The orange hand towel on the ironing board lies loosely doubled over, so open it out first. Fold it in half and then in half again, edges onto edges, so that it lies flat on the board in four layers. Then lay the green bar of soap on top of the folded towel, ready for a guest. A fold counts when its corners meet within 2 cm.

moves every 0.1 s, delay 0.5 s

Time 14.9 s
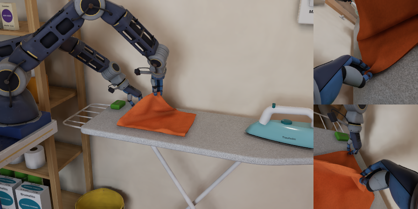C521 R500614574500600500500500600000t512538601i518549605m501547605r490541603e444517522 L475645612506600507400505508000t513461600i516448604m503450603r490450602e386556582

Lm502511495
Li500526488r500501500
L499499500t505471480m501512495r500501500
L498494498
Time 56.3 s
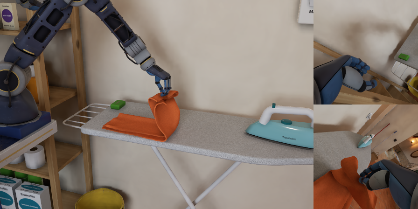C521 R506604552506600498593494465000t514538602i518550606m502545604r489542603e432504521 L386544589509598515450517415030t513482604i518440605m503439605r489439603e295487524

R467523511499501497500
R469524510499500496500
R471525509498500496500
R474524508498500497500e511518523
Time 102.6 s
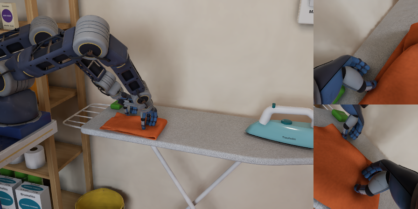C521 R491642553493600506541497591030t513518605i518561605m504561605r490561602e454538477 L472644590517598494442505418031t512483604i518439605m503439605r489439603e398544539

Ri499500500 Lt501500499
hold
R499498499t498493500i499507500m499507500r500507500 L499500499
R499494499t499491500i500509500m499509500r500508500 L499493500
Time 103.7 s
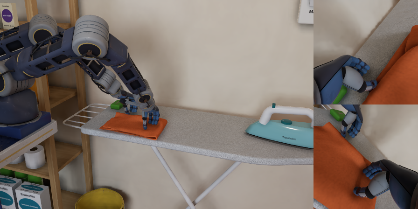C521 R492640552493600506541497591045t511511604i517569605m503569605r490569602e454538477 L472641591516598494442505419031t513483604i518439605m503439605r489439603e397541540

R494498502504516500500 L465465501502499501500
R493498502504516500500 L465464502502499502500
R492498502504516500500e499495507 L465464501502499502500
R491498502504516500500 L464465501502499501500e466470496
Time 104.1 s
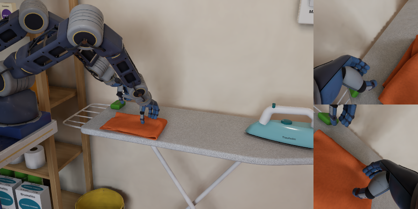C521 R491634553494599511555494583046t512510604i518568605m503569605r490568602e450530478 L464625592516599496443506418031t513482604i518439605m503439605r489439603e390527538

R490498503504516500500 L465465500502499501500e464471497
R488498504503516500500 L465464500502499502500e459472502
R483499507502517500500 L465465500502499502500e456474504
R478499509501517500500 L465465499502499501500
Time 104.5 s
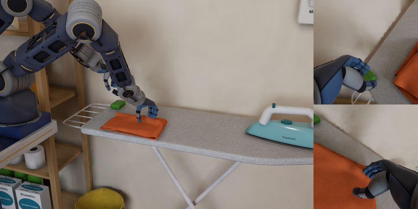C521 R489633554498598519574489566045t512510604i518568605m503568605r490568602e449526482 L449610593514599500444508418031t512482604i518439605m503439605r489439603e378512534

R475498510500516500500 L465464499502499501500
R474498510500516500500 L465464497502499501500
R473499511500517499500 L466464496503499501500
R474499511500517500500 L466465495503498501500
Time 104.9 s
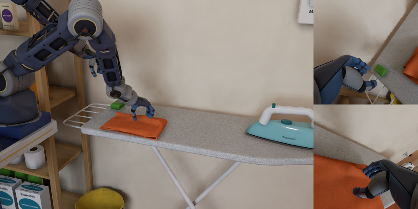C521 R485632556502597524587486548045t512510604i518568605m503568605r490568602e449524486 L436596593513599503445510417031t512482604i518439605m503439605r489439603e362499533

R477498510499517500500e504504532 L466465494502498501500
R480498508498516500500 L466464494502499501500
R483499507497516501500 L466464495502499501500
R487499507496516501500 L467464495503498501500
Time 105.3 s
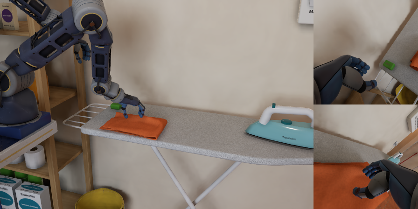C521 R475632560509597524597486521045t512510604i518568605m503568605r490568602e450522499 L418578593511599506446512417031t512482604i518439605m503439605r489439603e340489534

R489499507495516500500 L468466494503498501500
R488500506494515499500 L470468495502498501500e457507504
R485503508492513496500 L477476496
R481507510490510493500e499523546 L486485497501500500500
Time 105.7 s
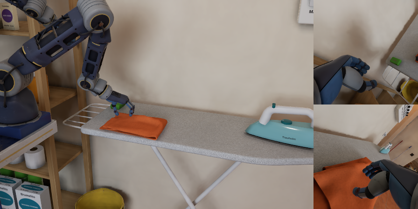C521 R465632565515597520599486496045t512510604i518568605m503568605r490568602e451524513 L403563591510599510448514416031t512482604i518439605m503439605r489439603e316485534

R479510510490506490500e497528549 L493492498
R479511509490503490500e493528547
R484508507493501492500
R490504503496500495500
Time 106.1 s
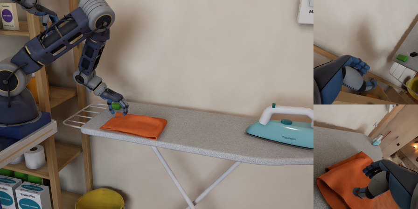C521 R460632567518598508595485473045t512510604i518568605m503568605r490568602e450525527 L389548589509599515450517415031t512482604i518439605m503439605r489439603e295487535

R495501501498500497500
R498500500499500499500
hold
hold
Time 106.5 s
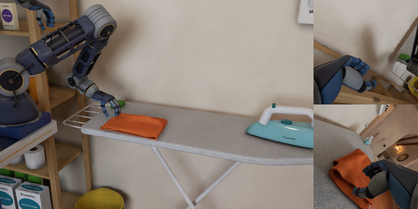C521 R451636571531595491589468467045t512510604i518568605m503568605r490568602e448536548 L386544589509598515450518415031t512482604i518439605m503439605r489439603e290488536

hold
hold
R501500499 L500500498
hold
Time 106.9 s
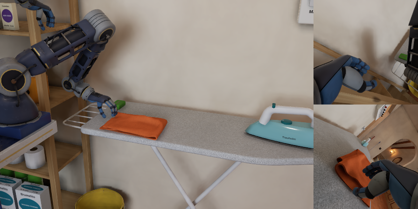C521 R449637572536593487587462468045t512510604i518568605m503568605r490568602e446540554 L386544589509598515450518415031t512482604i518439605m503439605r489439603e290488536

hold
L500499499
hold
R500500498500500501500t500498500i500503500m500502500r500502500
R502503497502500504500
R504505497503500507500i500502500m500502500r500502500
R505506496503500508500
R505506496503500508500
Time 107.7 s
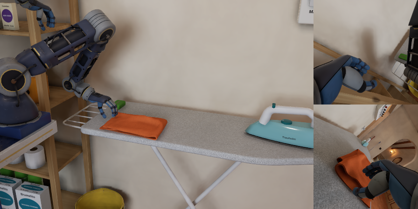C521 R449638572536593487587462468045t512510604i518568605m503568605r490568602e446540553 L386544589509598515450518415031t512482604i518439605m503439605r489439603e290488536

R503507497502500505500
R501508499t501502500i500499500r500498500e506508498
R501505499500500499500t501509500i500496500m500498500r500494500
R501501498499500498500t500505500i500495500m500495500r500495500
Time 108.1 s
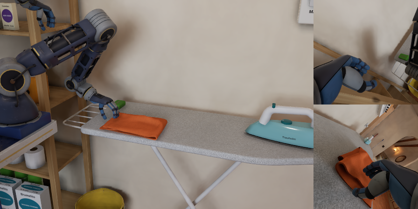C521 R450639572530595489589468467048t512509604i518570605m503570605r490570602e448539550 L386544589509598515450518415031t512482604i518439605m503439605r489439603e290488536

R502501498499500497500t501511500i500494500m500496500r500495500
R502500498499500497500t502526493i499484497m500491498r500496500
R502500498499500497500t504540484i499476494m500487497r500496500
R502499499499500497500t504536481i499476492m500486496r500494500
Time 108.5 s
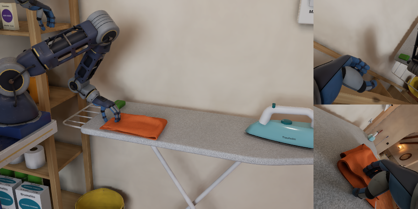C521 R451643571523597492591476467048t512509604i518570605m503570605r490569602e451540546 L386544589509598515450518415031t512482604i518439605m503439605r489439603e290488536

R502499499499500497500t503519490i500483494m500488497r500492500
R502499498t502511495i500486496m500492499r500492500
R502499498t501509497i500487497m500494500r500494500
R503498498501500501500t501512495i500485496m501493499r500495500
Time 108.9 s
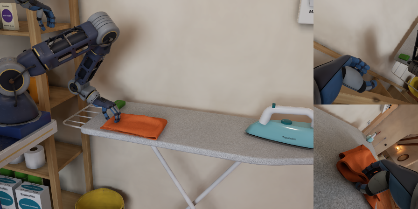C521 R453643570527596490590471467018t514529602i517558604m503562604r490563602e451541548 L386544589509598515450518415031t512482604i518439605m503439605r489439603e290488536

R503498498501500503500t502515493i500483495m501492498r500496500
R503497498502500505500t502519490i500480493m501491497r500496500
R504497498503500506500t503524486i499478491m500489496r500496500
R504497497503500507500t503525484i498477489
